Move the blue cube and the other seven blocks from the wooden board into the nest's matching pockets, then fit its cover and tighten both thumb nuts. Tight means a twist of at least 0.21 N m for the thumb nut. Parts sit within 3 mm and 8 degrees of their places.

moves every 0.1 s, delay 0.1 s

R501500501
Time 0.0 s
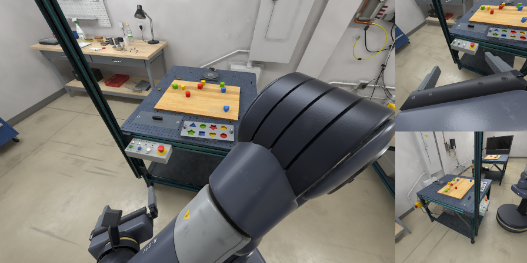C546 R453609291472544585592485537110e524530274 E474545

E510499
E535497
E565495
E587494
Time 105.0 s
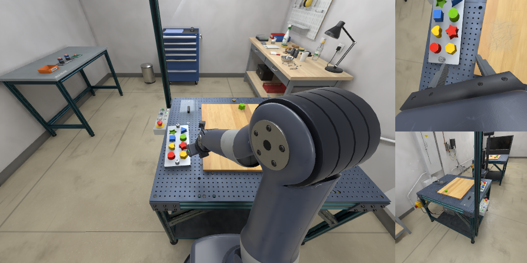C544 R497643364478584550591500541069e529534280 E500543

B498529498
B498537498
B497544497
B497550497
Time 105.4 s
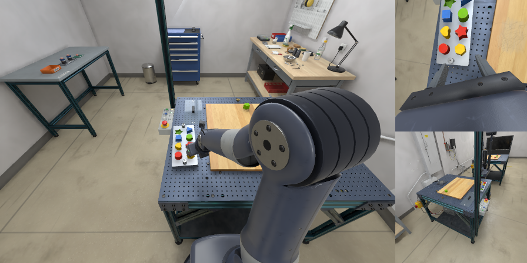C544 R497643364478584550591500541069e529534280 E500543

B497555497
B497559496
B496563496
B496566496
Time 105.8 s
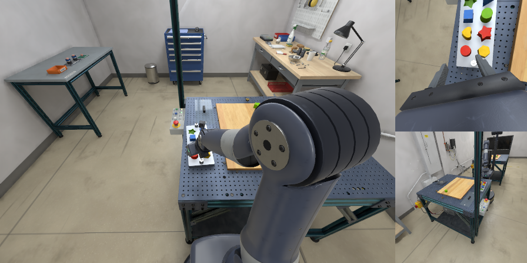C544 R497643364478584550591500541069e529534280 E500543

B496570495
B496569495
B496571495
B496569496
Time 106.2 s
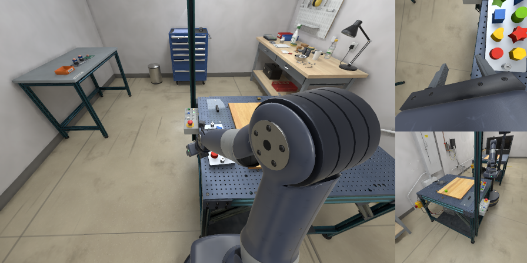C544 R497643364478584550591500541069e529534280 E500543

B496570496
B497566496
B497563496
B497560496
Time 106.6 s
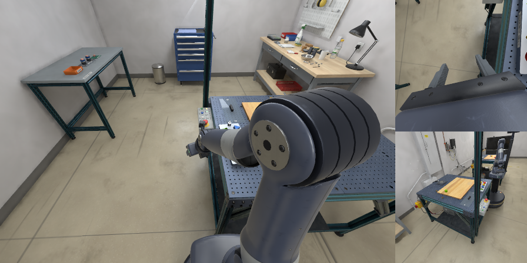C544 R497643364478584550591500541069e530534280 E500543

B497555496
B497549496
B497543497
B498536498
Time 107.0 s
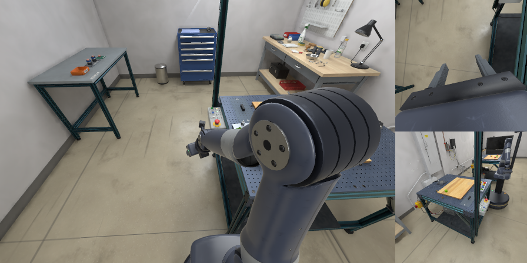C544 R497643364478584550591500541069e530534280 E500543

B498528498
B499521499
B499513499
hold
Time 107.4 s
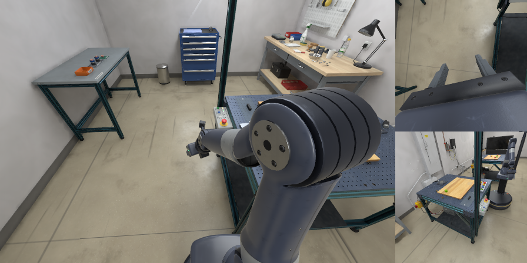C544 R497643364478584550591500541069e530534280 E500543

hold
hold
hold
hold
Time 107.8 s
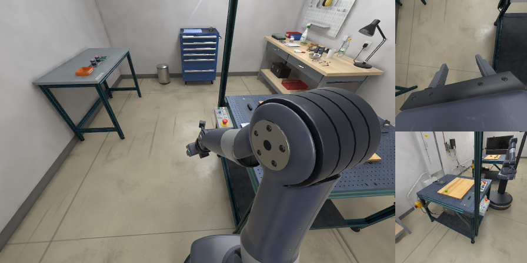C544 R497643364478584550591500541069e529534280 E500543

hold
hold
B501501499
B503504498
B506507496
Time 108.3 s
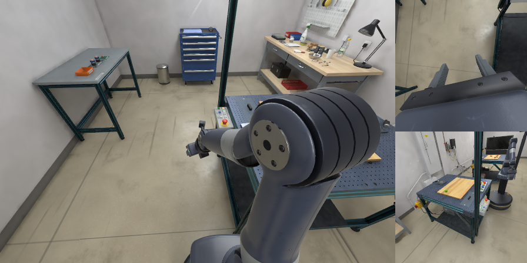C544 R497643364478584550591500541069e529534280 E500543

B509510494
B511512492
B513515491
B515518489
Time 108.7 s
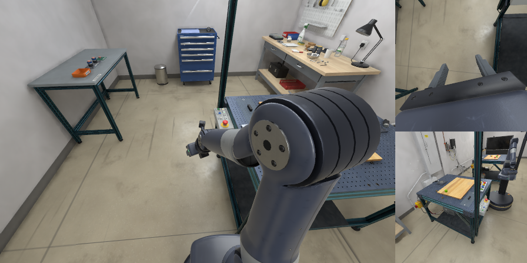C544 R497643364478584550591500541069e530534279 E500543

B518520487
B520522486
B522525484
B525528483
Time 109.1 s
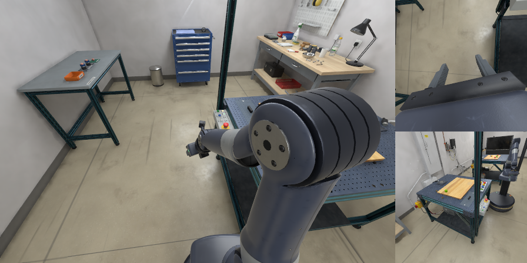C544 R497643364478584550591500541069e530534278 E500543

B527530481
B529531480
B531534478
B532536477
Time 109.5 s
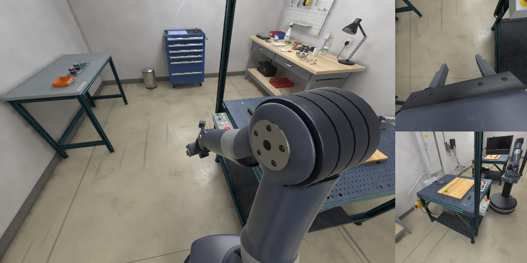C544 R497643364478584550591500541069e531534278 E500543

B534538476
B537540475
B539543473
B539544472
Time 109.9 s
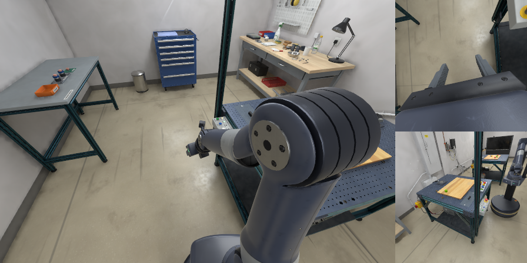C544 R497643364478584550591500541069e531534277 E500543

B542547470
B543547470
B546549469
B547550468
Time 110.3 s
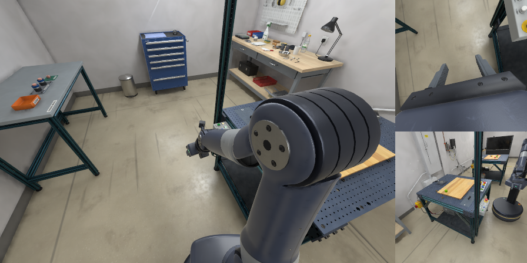C544 R497643364478584550591500541069e531534277 E500543

B546550468
B548552466
B548553466
B549553466
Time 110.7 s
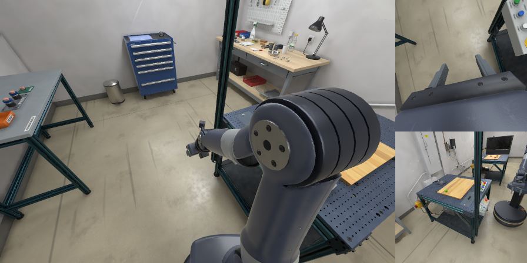C544 R497643364478584550591500541069e532534277 E500543

B551555465
B550554466
B551555465
B552556464
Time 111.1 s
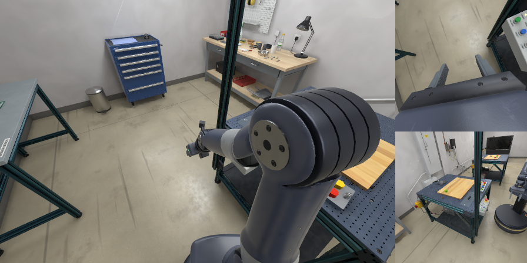C544 R497643364478584550591500541069e532534277 E500543

B552556464
B552556464
B551555465
B551555465
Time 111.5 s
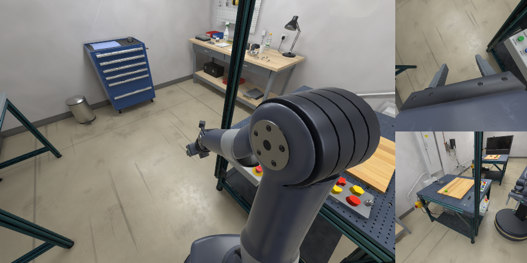C544 R497643364478584550591500541069e532534277 E500543

B550554465
B551555464
B550554466
B548553467
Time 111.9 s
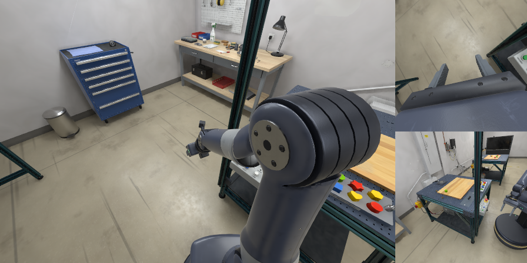C544 R497643364478584550591500541069e532534277 E500543

B548552467
B548552467
B546550468
B545549468
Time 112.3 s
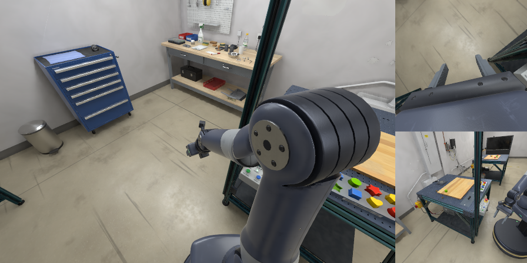C544 R497643364478584550591500541069e532534277 E500543

B543547470
B542545471
B540544472
B539543473
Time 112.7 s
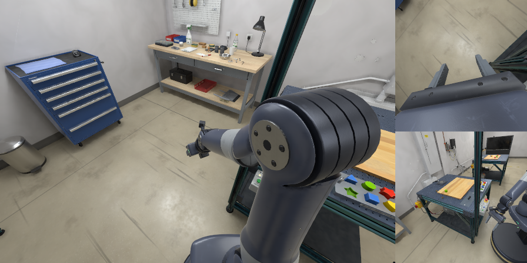C544 R497643364478584550591500541069e532534277 E500543

B538542474
B536539475
B533536476
B532536477
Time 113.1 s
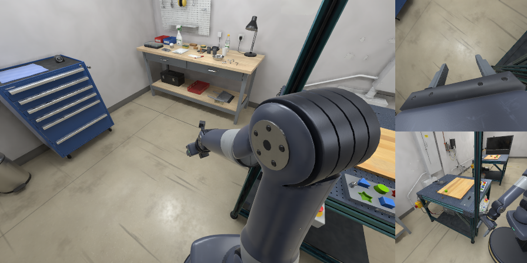C544 R497643364478584550591500541069e531534278 E500543

B530534479
B528530481
B526528482
B523526483
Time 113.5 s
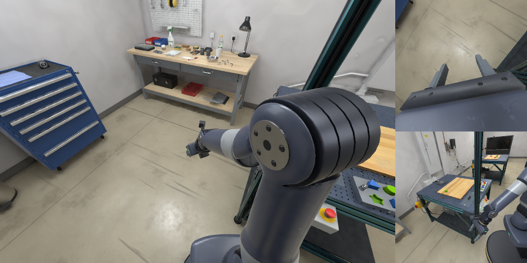C544 R497643364478584550591500541069e531534278 E500543

B521524485
B519521487
B516518489
B514516490
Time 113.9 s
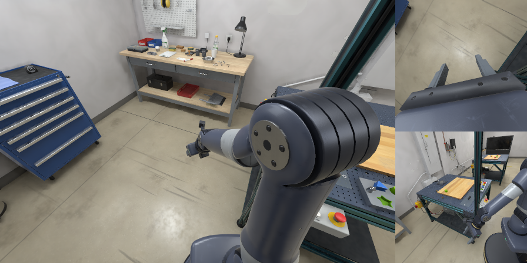C544 R497643364478584550591500541069e530534278 E500543

B512514491
B509510494
B507508495
B504505497
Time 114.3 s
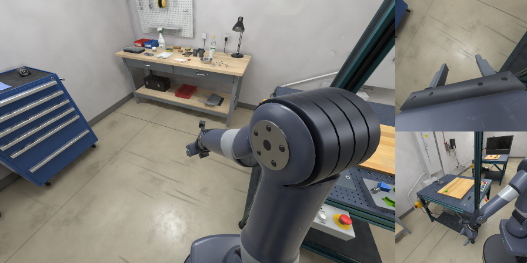C544 R497643364478584550591500541069e530534279 E500543

hold
hold
hold
hold
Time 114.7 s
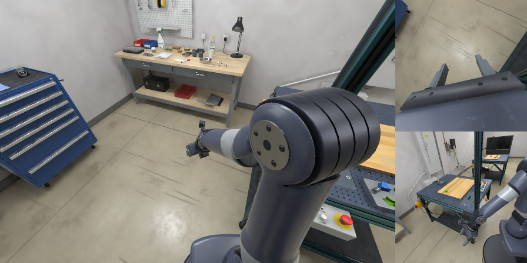C544 R497643364478584550591500541069e529534280 E500543

hold
B501501498
B503504495
B506509490
B508513485
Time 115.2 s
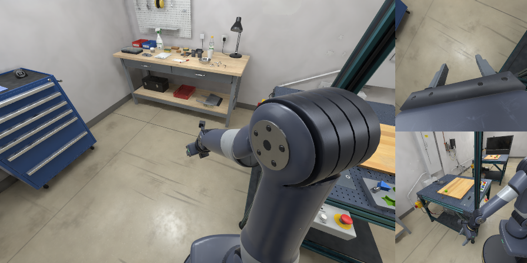C544 R497643364478584550591500541069e529534279 E500543

B510516481
B513519476
B516522472
B519527467
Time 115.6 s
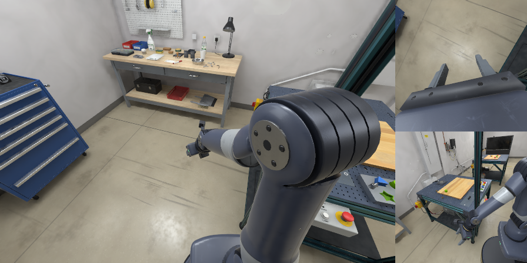C544 R497643364478584550591500541069e530534279 E500543

B521530464
B523533460
B525536455
B527539452
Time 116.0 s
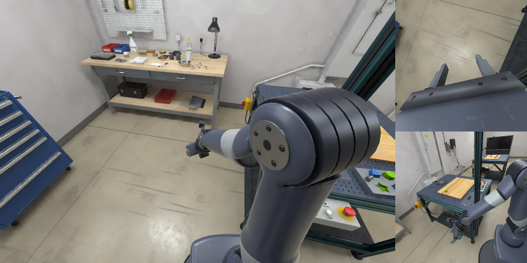C544 R497643364478584550591500541069e530534278 E500543

B529541449
B532544445
B534546443
B536549438
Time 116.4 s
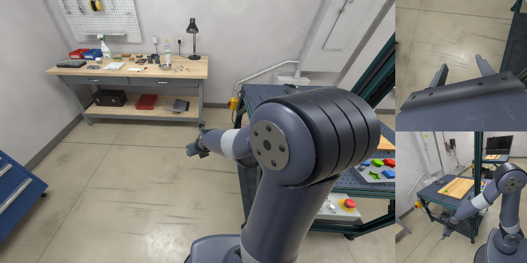C544 R497643364478584550591500541069e531534278 E500543

B537550437
B539553433
B541554431
B542556429
